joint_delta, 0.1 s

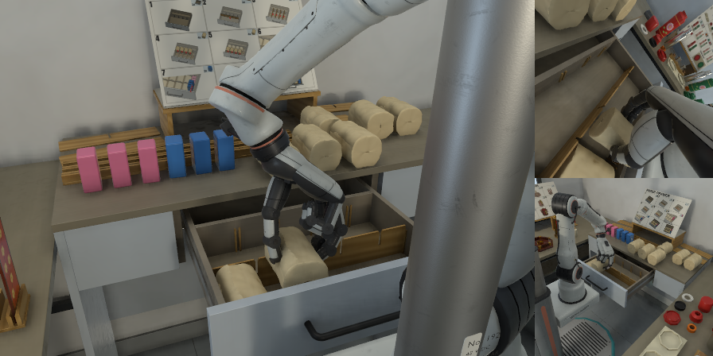R joints -23 -1 128 -46 90 88, 370 70 113, -25 20 -95, 0 -98 -21, 56, tips 21 26 177, 34 103 178, 9 103 178, -14 60 82, -30 58 75. Torso joints 390. Base. Camera -231 335 583, 85 -30 -44, -34 -94 -1

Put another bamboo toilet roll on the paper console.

R512479483479547456485t500506499i500497500m500497499r500500500l501500501 B500500500
